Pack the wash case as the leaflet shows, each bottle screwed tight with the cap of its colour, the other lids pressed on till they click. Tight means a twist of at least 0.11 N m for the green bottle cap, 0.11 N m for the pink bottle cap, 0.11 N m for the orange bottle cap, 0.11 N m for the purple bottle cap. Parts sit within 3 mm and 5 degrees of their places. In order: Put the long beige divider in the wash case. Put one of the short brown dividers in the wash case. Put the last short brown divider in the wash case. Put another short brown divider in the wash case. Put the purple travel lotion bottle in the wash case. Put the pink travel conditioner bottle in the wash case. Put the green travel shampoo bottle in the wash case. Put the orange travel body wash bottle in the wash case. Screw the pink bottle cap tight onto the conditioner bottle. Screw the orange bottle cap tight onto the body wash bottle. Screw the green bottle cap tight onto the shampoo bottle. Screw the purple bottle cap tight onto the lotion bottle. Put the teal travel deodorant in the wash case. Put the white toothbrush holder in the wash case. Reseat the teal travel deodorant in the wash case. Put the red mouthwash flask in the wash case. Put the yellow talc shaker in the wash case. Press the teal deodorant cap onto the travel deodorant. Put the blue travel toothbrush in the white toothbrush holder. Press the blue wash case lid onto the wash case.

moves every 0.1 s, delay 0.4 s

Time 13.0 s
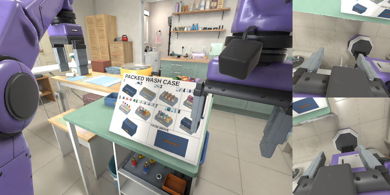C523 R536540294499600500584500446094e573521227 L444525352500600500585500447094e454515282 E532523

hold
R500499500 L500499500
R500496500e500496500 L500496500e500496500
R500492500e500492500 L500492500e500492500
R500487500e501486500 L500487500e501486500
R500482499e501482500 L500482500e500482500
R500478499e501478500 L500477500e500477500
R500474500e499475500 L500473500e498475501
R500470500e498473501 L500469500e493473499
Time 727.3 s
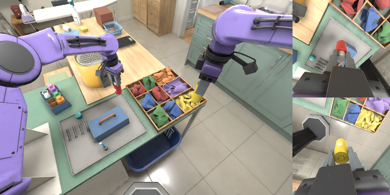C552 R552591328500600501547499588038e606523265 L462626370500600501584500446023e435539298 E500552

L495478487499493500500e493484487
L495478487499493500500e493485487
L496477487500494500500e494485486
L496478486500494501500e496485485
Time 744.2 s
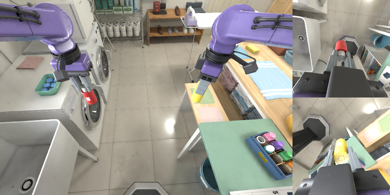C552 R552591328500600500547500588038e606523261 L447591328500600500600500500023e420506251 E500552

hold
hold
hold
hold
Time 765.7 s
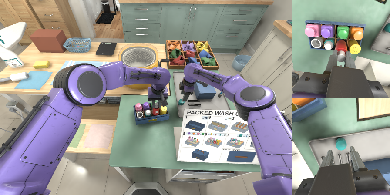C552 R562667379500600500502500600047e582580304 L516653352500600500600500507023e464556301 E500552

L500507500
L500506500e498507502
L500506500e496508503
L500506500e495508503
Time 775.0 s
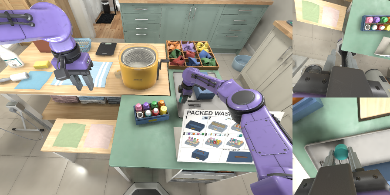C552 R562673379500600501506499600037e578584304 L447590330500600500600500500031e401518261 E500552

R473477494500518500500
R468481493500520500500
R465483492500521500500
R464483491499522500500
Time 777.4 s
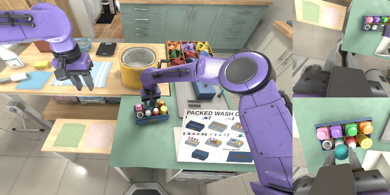C552 R506653351500600500597500522037e559552303 L447590330500600501600500500031e401518261 E500552

hold
hold
R500500500
R500501500
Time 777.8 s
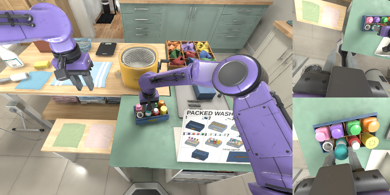C552 R505657350500600500598500518037e556554304 L447590330500600501600500500031e401518261 E500552

R500502499
R500503499
R500503499
R500504499
R500504500
R500504500
R500503500
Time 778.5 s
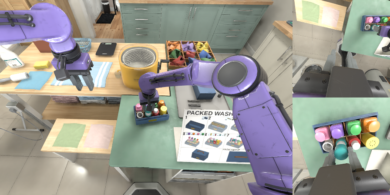C552 R505658350500600500598500518037e556554304 L447590330500600501600500500031e401518261 E500552

R500503500
R500504500
R500504500
R500504500
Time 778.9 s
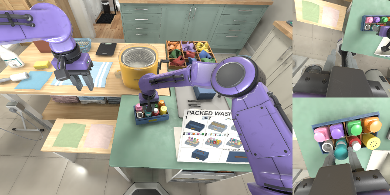C552 R505659350500600500598500518037e555555304 L447590330500600501600500500031e401518261 E500552

R500504500
R500504500
R500504500
R500504500
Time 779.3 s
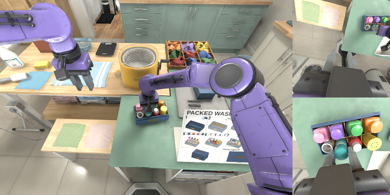C552 R505660350500600500598500518037e555556304 L447590330500600501600500500031e401518261 E500552

R500503500
R500503500
R500503500
R500504500
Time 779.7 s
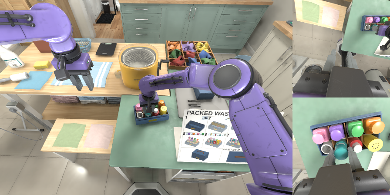C552 R505662350500600500598500518037e555557304 L447590330500600501600500500031e401518261 E500552

R500505500
R501505500
R501505500
R501504500
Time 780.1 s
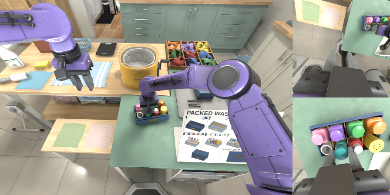C552 R505663350500600500598500518037e554558305 L447590330500600501600500500031e401518261 E500552

R500504500
R500503500e502505501
R500503500
R500500500
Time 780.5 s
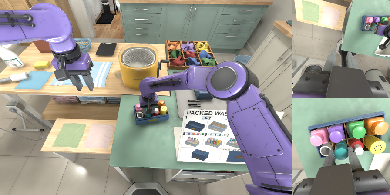C552 R505665350500600500598500518037e554559305 L447590330500600501600500500031e401518261 E500552

hold
hold
hold
hold
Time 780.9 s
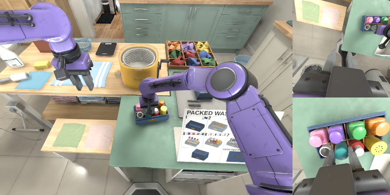C552 R505665350500600500598500518037e554559305 L447590330500600501600500500031e401518261 E500552

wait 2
R500503500
R500506499
R500508499
R500509499
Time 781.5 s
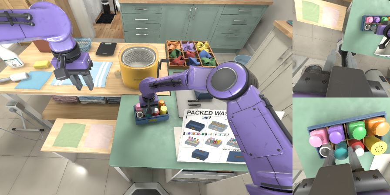C552 R505665350500600500598500518037e554559305 L447590330500600501600500500031e401518261 E500552

hold
hold
hold
R501509500
hold
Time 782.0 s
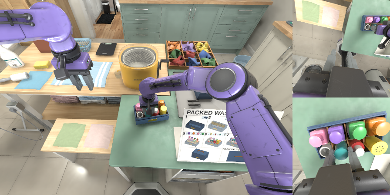C552 R505665350500600500598500518037e554560306 L447590330500600501600500500031e401518262 E500552

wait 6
R500504501
R501506500
R501504500
R501502500
R500499500
R500497500499500499500
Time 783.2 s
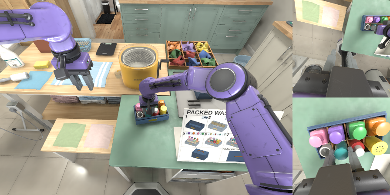C552 R505665351500600500598500518037e554560306 L447590330500600501600500500031e401518262 E500552

R500495500
R499493500
R499494499
R500495499
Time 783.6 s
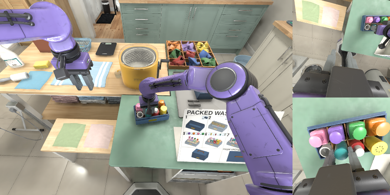C552 R505665350500600500598500518037e554559305 L447590330500600501600500500031e401518261 E500552

hold
hold
hold
hold
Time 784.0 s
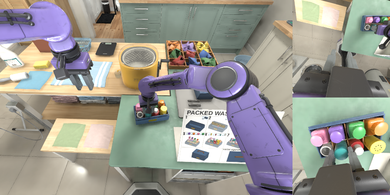C552 R505663350501600499598499518037e554558305 L447590330500600501600500500031e401518261 E500552

hold
R499500500
R499501500
R499502500501500501500
R499503500
R499503500
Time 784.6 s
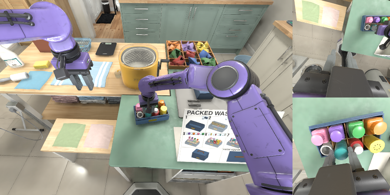C552 R505663350501600499598499518037e554558305 L447590330500600501600500500031e401518261 E500552

R500503500
R500504500
R500504500
R500504500
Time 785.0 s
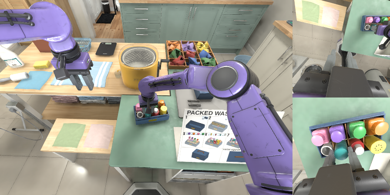C552 R504664350500600500598500518037e554558305 L447590330500600501600500500031e401518261 E500552

R500504500
R500504500
R500500500
hold
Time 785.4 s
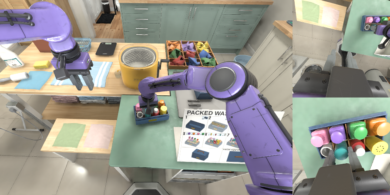C552 R504665350500600500598500518037e554559305 L447590330500600501600500500031e401518261 E500552

hold
hold
hold
hold
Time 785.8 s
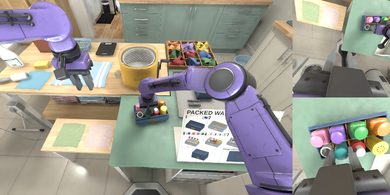C552 R504665350500600500598500518037e553560305 L447590330500600501600500500031e401518261 E500552

R500500500500500500514
R501500500500500500507
hold
hold
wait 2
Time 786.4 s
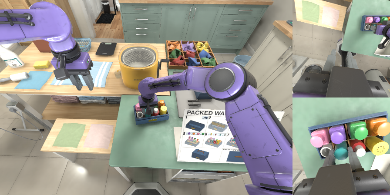C552 R504665350500600500598500518039e553559305 L447590330500600501600500500031e401518261 E500552

R500495500
R500489501
R500482501
R501477500
R504474502
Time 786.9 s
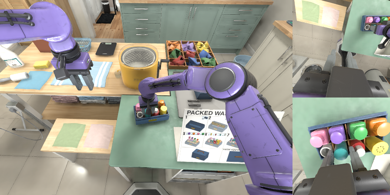C552 R504665350500600500598500518044e554559305 L447590330500600501600500500031e401518261 E500552

R508475505
R515479511
R520483515
R523486516
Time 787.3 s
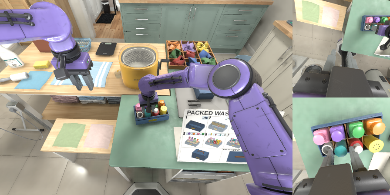C552 R505660350500600500598500518044e554556304 L447590330500600500600500500031e401518261 E500552

R522488515
R519491512
R514494509
R508496505e508502501
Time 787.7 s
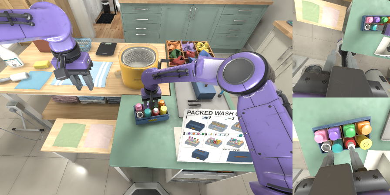C552 R509652353500600500598500518044e558551303 L447590330500600501600500500031e401518261 E500552

R504498503
hold
hold
hold
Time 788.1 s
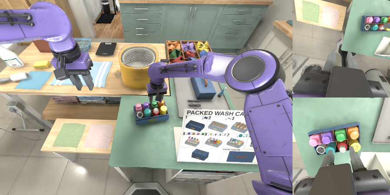C552 R515649358500600500598500518044e562551303 L447590330500600501600500500031e401518261 E500552

hold
R501500499 B500500501
R502500499 L499500499 B500500502
R503500500 L498500499 B500500504
R503500500 L497500498500499500500 B500500506
R504500500500501500500 L496500498 B500500509
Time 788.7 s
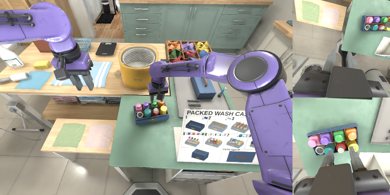C552 R516649358500600500598500518044e564551303 L447590330500600501600500500031e401518261 E500552

R505500499 L496500498500499500500 B500500510
R508500499500502500500 L496500498500499500500 B500500511
R510500498500502500500 L496499498 B500500513
R513499498500503500500 L497499498500499500500 B500500515
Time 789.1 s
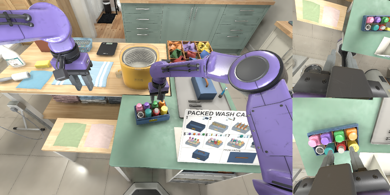C552 R517649358500600500598500518044e564551303 L446590329500600501600500500031e401518261 E500552

R514499498500503500500 L497499498 B500500516
R516500497500503500500 L497500498500499500500 B500500516
R518500497500504500500 L497500498 B500500518
R520500497500504500500 L497500498500499500500 B500500519
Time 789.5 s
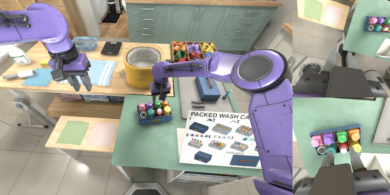C552 R520649358500600500599500516044e566550303 L445590329500600501600500501031e400518260 E500552

R521499496500504500500 L497500498 B500500521
R522500495500504500500 L497500498 B500500521
R523500495500505500500 L497500498500499500500 B500500522
R524500494499505500500 B500500523
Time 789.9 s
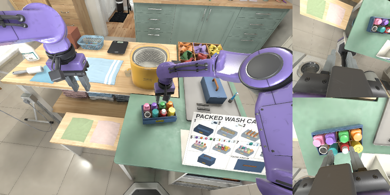C552 R525649357500600500599500512044e569548302 L444590328500600501600500502031e399518259 E500552

R526500494499506500500e518495494 L498500499 B500500524
R527500493500506500500e519495493 B500500525
R528500492500506500500e519494492 L498500499 B500500525
R528500491500506500500e518494492 B500500525
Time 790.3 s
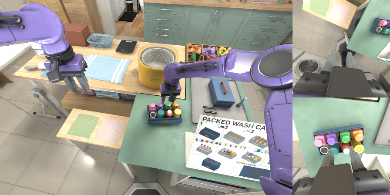C552 R532649356500600501600500507044e574546301 L443590327500600501600500503031e399518258 E500552

R528499491500506500500e518493492 B500500525
R529500490500506499500e518493491 B500500525
R529500490500506500500 B500500525
R528500489500506500500 B500500524
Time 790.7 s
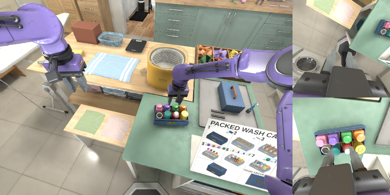C552 R541649353500600500600500500044e580543298 L442590327500600501600500504031e398518257 E500552

R528500489499506500500 B500500524
R527500488499506500500 L501499500 B500500524
R527500488500506500500 B500500524
R527500488500506499500 B500500523
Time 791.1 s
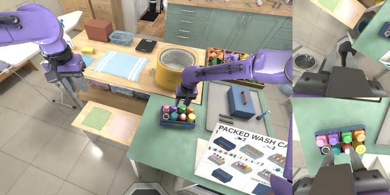C552 R551649350500600500600500493044e587541295 L442590327500600501600500504031e398519257 E500552

R526500487500506499500 L501500501 B500500521
R525500487500505500500e516496488 L502500501 B500500520
R524500487500505500500e517497487 L503500501 B500500520
R523500488499505500500 L503500501 B500500519
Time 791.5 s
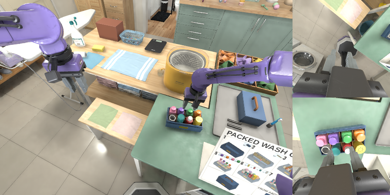C552 R561649346500600500599500485044e593539291 L442590327500600501600500504031e398518257 E500552

R521500488499505500500 L502500501500501500500 B500500517
R520500488500505500500 L502500501 B500500516
R518500489500504500500 L503500501 B500500515
R517500489500504500500 L503500501500501500500 B500500513
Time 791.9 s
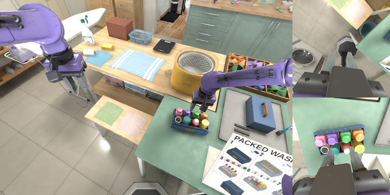C552 R570649342500600500598500479044e598537287 L443590327500600500600500504031e399518258 E500552

R516500490500504500500 L504500502 B500500511
R514500490500504500500 L504500502500501500500 B500500509
R513500492 L504500502 B500500508
R511500493500502500500 L503500502500501500500 B500500507
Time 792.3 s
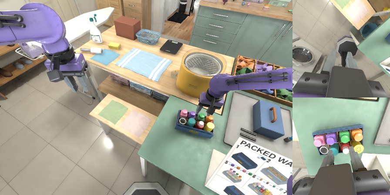C552 R576649338500600500596500473044e602536283 L443590328500600500600500503031e399518258 E500552

R509500494499502499500e507500494 L503500502 B500500505
R507500495e506500495 L503500502500501500500 B500500503
R506500496500502500500 L504499502
R505500497 L504499502500501500500
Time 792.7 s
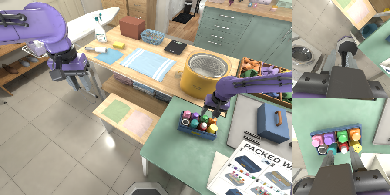C552 R581649335499600500595501469044e605534279 L445590328500600500600500502031e400518259 E500552

R504500497500501500500 L504500501
hold
L501500500
hold
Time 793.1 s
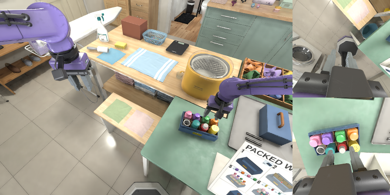C552 R584649333500600500594500467044e607535278 L446590329500600500600500501031e401518260 E500552

hold
R507498502500500500484
R515496503501501500500
R526491506
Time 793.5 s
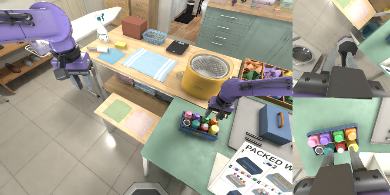C552 R585649332500600500594500466044e607535277 L447590329500600500600500500031e402518261 E500552

R535488508502502499500
R543485509502503499500e517504483
R547484511503503498500e518505482
R549484511502503499500
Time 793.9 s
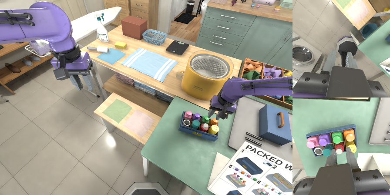C552 R588648333500600500594500466028e608535276 L447590329500600500600500500031e402518261 E500552

R550484511503503498500
R550486508
R549488504503503498500e514507484
R550491495503503498500e516508479
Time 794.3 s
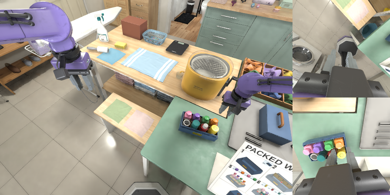C552 R603643336501600503593500463028e614536270 L447590329500600500600500500031e402518261 E500552

R551494487503503498500e517508474
R551498482503503498500e516509473 L500500499
R550500481503503498500e515510474
R550501481
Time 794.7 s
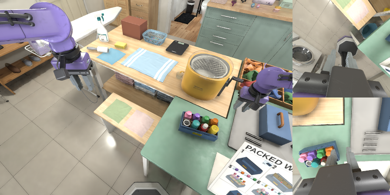C552 R620638338503600506592500460028e619538265 L447590329500600500600500500031e402518261 E500552

R549501481502503498500e509505481
R550500481502503498500e503499487
R550499480503503498500e499494492
R551499480503503498500e497492497
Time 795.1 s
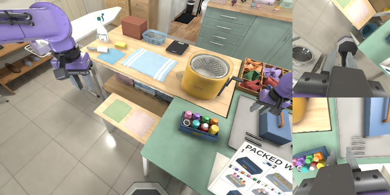C552 R637637333505599510590500457028e625541256 L447590329500600500600500500031e401518261 E500552

R552499480503503498500e496493501
R552500480503503498500e498497503
R551502480503503498500e500502503
R550505480e503507503
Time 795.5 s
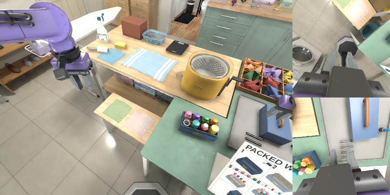C552 R654637326507599513589500454028e627542250 L447590329500600500600500500031e401518261 E500552

R549509479502502498500e505512504
R548512478502503498500e506517505
R548513479503503498500e509523502
R548515480
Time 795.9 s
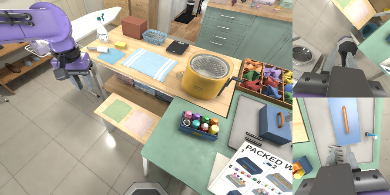C552 R672638319509598516587500451028e626541251 L447590329500600500600500500031e402518261 E500552

R546517482502502498500
R538523484502502498500
R528526488
R517527492
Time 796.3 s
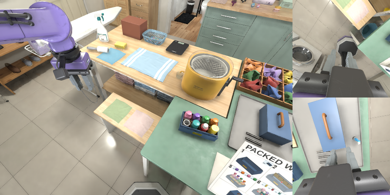C552 R689641312511598518586500449028e628546252 L447590329500600500600500500031e402518261 E500552

R510523495
R505515498
R502507499
hold
